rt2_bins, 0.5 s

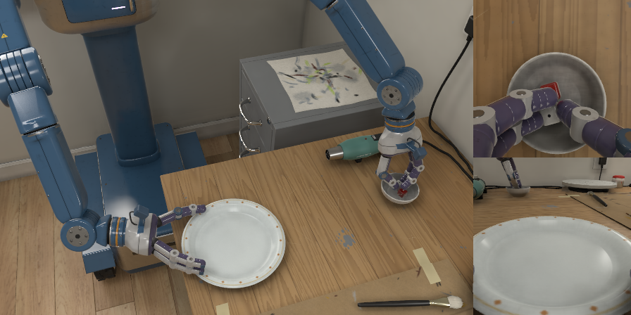R 668 97 32, 26 96 -15, 97 -25 8, 126, tips 0 -75 145, 12 74 147, -12 74 146. L 662 569 37, 30 10 -95, -2 -99 -12, 4, tips 0 12 144, 12 -4 143, -12 -14 147. Camera 1182 30 823, -65 19 -73, 28 96 0

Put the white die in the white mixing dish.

0 128 128 128 128 128 128 0 128 129 128 128 128 128 128 128 128 127 128 125 128 128 128 255 128 128 128 128 128 128 128 128 128
